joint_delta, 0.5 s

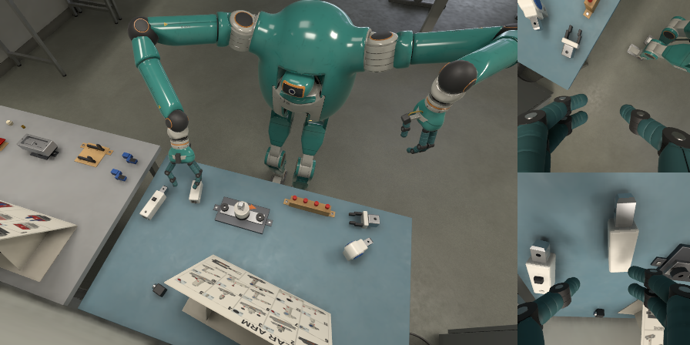R joints 98 85 -105 113 60 -35 -36, 534 -316 82, 50 12 -86, -24 97 0, 58, tips 0 -38 145, 12 37 147, -12 37 146. L joints 116 115 -80 129 -65 95 -110, 311 372 301, 0 -1 -100, -87 -49 1, 38, tips 0 28 145, 12 -27 147, -12 -27 146. Torso joints 445. Base. Camera 931 96 967, -50 -16 -85, -29 96 -1

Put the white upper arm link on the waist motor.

R500497499493506503494501t500500500i500500500m500500500 L499494499496499500502499t500500500i500500500m500499500 B451517500
